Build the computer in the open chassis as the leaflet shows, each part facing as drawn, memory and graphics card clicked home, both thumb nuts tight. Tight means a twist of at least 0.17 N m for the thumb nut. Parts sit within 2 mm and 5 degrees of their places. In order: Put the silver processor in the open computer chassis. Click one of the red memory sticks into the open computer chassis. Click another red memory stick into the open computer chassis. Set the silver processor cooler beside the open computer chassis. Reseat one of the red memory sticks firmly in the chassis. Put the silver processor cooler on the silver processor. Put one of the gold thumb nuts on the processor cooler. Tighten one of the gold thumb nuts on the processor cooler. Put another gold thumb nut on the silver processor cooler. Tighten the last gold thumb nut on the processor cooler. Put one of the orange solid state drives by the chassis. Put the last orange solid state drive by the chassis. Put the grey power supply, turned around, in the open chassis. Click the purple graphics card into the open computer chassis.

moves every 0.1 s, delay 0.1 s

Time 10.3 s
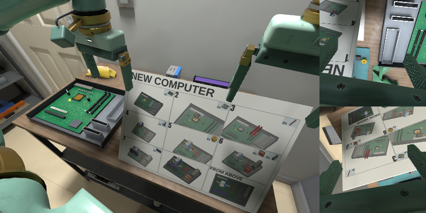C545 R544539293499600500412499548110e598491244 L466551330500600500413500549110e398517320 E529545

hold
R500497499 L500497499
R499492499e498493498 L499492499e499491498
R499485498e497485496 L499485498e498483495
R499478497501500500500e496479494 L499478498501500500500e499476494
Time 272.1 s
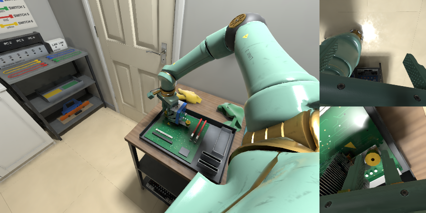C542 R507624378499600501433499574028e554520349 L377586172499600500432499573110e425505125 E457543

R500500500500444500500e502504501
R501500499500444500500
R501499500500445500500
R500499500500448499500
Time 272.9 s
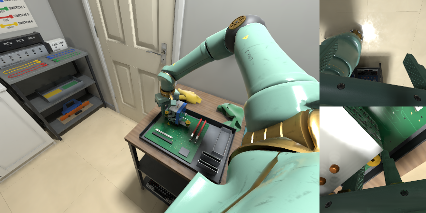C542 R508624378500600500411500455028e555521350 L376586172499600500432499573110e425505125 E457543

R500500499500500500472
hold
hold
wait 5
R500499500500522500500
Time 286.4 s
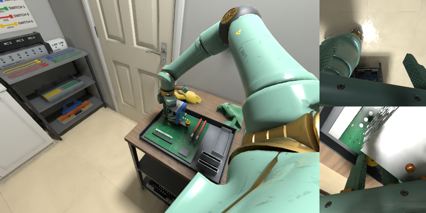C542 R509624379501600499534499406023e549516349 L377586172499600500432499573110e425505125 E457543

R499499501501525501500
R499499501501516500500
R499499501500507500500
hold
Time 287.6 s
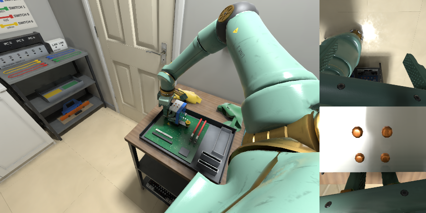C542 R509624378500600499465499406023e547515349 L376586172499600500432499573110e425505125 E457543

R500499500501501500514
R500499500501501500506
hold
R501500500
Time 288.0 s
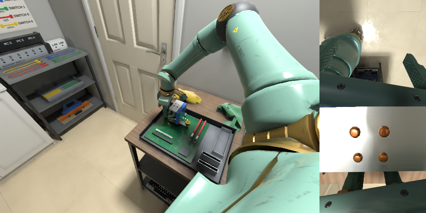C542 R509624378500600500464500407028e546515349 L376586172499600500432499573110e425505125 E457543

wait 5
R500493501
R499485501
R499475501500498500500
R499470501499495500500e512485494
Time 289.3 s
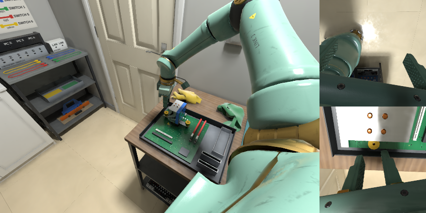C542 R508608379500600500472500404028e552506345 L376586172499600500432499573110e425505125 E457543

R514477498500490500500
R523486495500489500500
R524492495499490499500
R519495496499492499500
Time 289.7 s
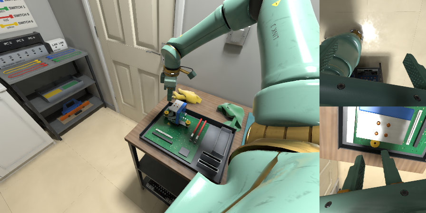C542 R513598378499600500486500401028e560501341 L377586172499600500432499573110e425505125 E457543

R510498498
R503500499500499500500
R501500500
hold
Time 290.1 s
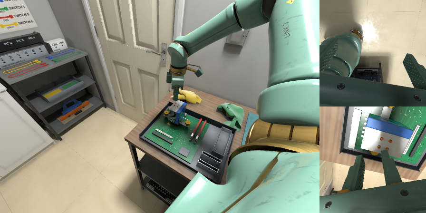C542 R518597377500600499493499400028e564500340 L377586172499600500432499573110e425505125 E457543

E502500
E511498
E530495
E556490
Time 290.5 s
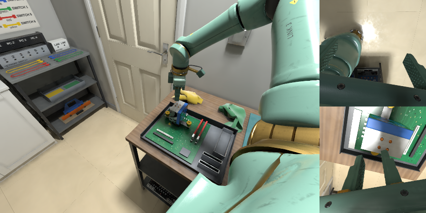C542 R522597377500600499491499400028e567500338 L375586175499600500434499575110e423505127 E458543

E583486
E609481
E633477
E652473
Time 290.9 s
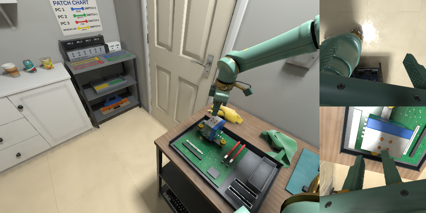C539 R570598359500600499457499410028e599501308 L363587220499600500463499593110e391506158 E478539

E667470
E676468
E680468
E679468
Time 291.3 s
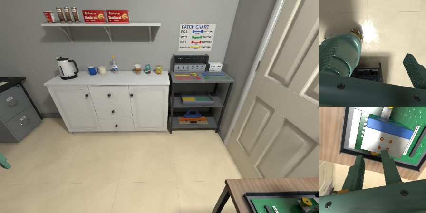C532 R635600282499600500409499458028e624504224 L387590308500600501532499595110e369508243 E518532

E672470
E660472
E644475
E623478
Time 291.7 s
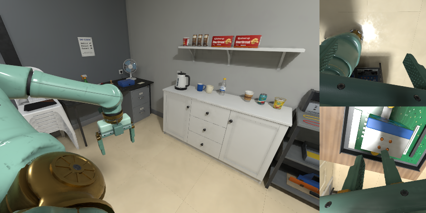C524 R635603177499600500404499529028e588506141 L467592361500600501587499550110e410511324 E560525

E598482
E570487
E541493
hold
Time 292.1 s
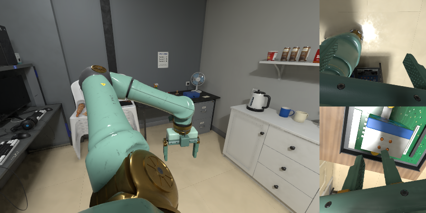C520 R603604126500600500424499565028e546508111 L523594362501600501599499511110e456513351 E583521

hold
hold
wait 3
E499500
E489502
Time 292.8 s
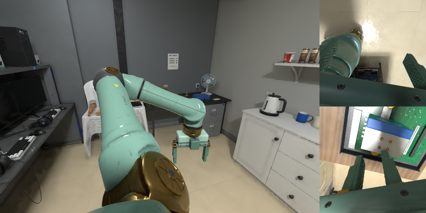C520 R598605122500600500427499568028e541508110 L528594361501600501600499507110e461513352 E586520

E470505
E444510
E416515
E389520
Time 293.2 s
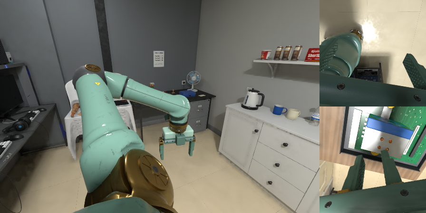C521 R612604137500600500418499557028e557507117 L510593364500600501598499520110e444512346 E578522

E366524
E347527
E332530
E323532
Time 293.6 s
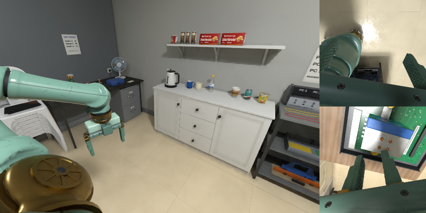C527 R643602212499600500400499505028e607505165 L436591350500600501572499569110e390510301 E546527

E319533
E320532
E328531
E341529
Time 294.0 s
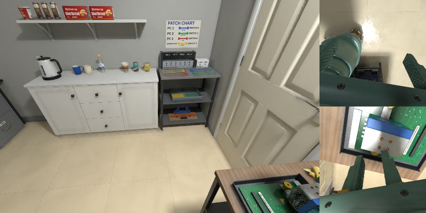C535 R616599317500600500424499435028e621503259 L370588276499600501505499600110e370507208 E503535

E359526
E381521
E407517
E435511
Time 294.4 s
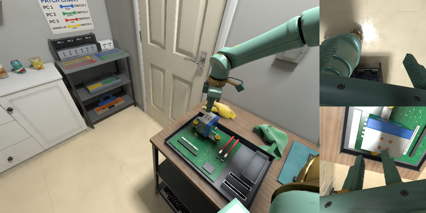C541 R547597370500600499473499404028e585501324 L367586198499600500448499586110e405505142 E469541

hold
hold
hold
hold
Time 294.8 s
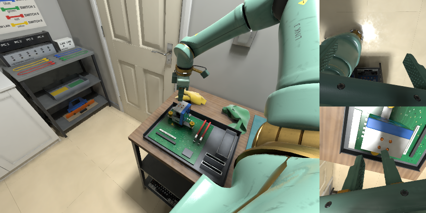C542 R523597376500600499489499401028e568500337 L374586176499600500435499576110e421505128 E459543

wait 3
B498500500
B489498500
B475494500
B461491501
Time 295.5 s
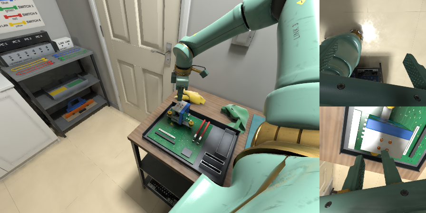C543 R523597376500600499490499401028e569500337 L375586176499600500434500576110e423505127 E459543

B450489501
B445488500
B444488500
B449489501
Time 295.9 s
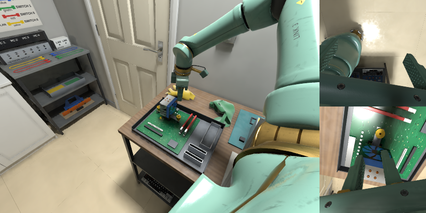C542 R523597376500600499490499401028e567500338 L375586176499600500434499576110e422505128 E459543

B457491501
B471494500
hold
hold
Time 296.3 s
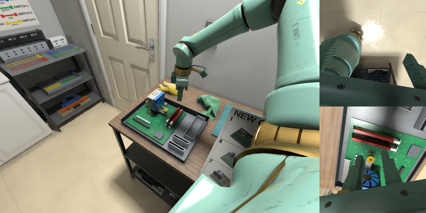C542 R523596377500600500490500401028e567500338 L374586176499600500434499576110e421505128 E459543

hold
hold
hold
hold
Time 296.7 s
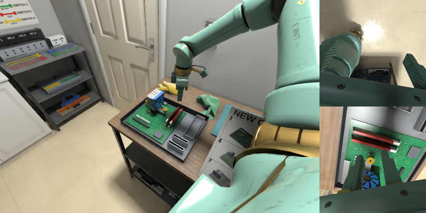C542 R523597376500600499490499401028e568500338 L375586176499600500434499576110e422505128 E459543

hold
hold
hold
hold
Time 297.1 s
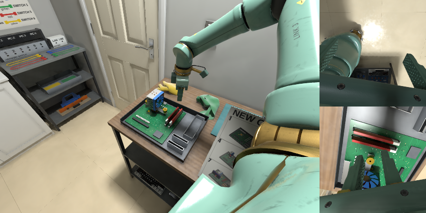C542 R523597376500600499490499401028e568500338 L375586176499600500434499576110e422505128 E459543

R508500499500496500500
R518501499500492500500
R530501498500487500500
R537501498500483500500
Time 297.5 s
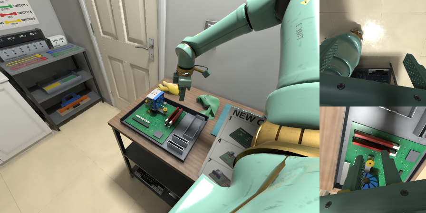C542 R527597376500600499495499400028e571500337 L375586176499600500434499576110e422505128 E459543

R540502499500481500500
R540503498500481500500
R540503498500481499500
R539502497500481499497
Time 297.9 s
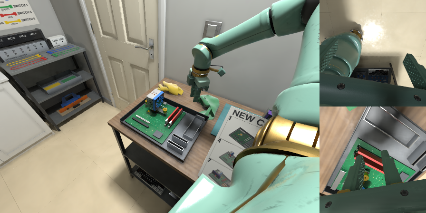C542 R542598376499600500521500402028e583502331 L375586176499600500434499576110e422505128 E459543

R539501497500481499500
R539501496500481499500
R539501494500481499500
R538501492500480499500
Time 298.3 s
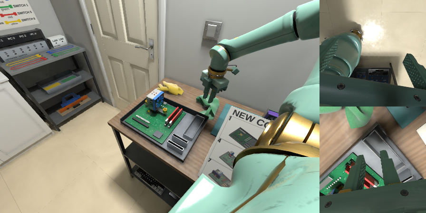C542 R558599375500600499547500412025e591502325 L375586176499600500434499576110e422505128 E459543

R535501489500481500500
R532500487500481500500
R531500485500481499500
R530501484500481499500
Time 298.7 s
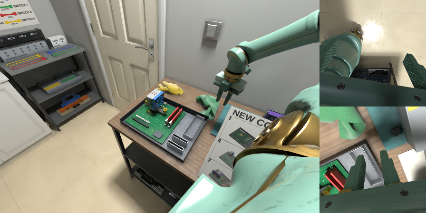C542 R573599371500600500570500428025e597500318 L375586176499600500434499576110e422505128 E459543

R529501481500481500500
R529501479500481500500
R529501480500482499500
R529501481500481499500
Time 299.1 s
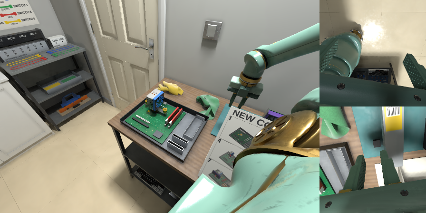C542 R585600363500600500587500450025e601497310 L375586176499600500434499576110e422505128 E459543

R528501481500481500500
R528502480500481500500
R528502480500481500500
R528501480500481500500
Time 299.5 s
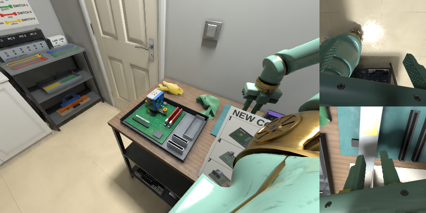C542 R596600355500600501597500475025e604495302 L375586176499600500434499576110e422505128 E459543

R527500480500481500500
R527500480500481499500
R528501480499481499500
R529501479499481500500
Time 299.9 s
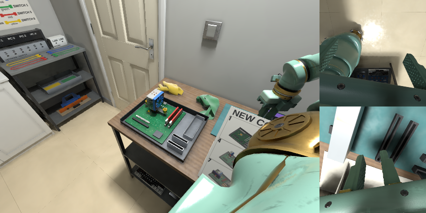C542 R608601347500600501600500503025e607494294 L375586176499600500434499576110e422505128 E459543

R528501478500481500500
R527501476500481500500
R525501474500481499500e507504476
R523501473500481499500
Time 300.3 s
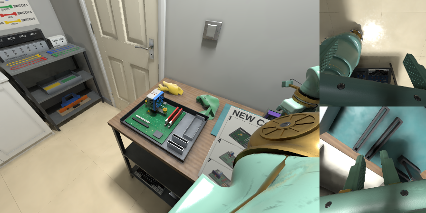C542 R619601338500600501595500531025e610495286 L375586176499600500434499576110e422505128 E459543

R523502470500481500500
R525503468500481500500
R525504467500481500500
R524503467499481500500
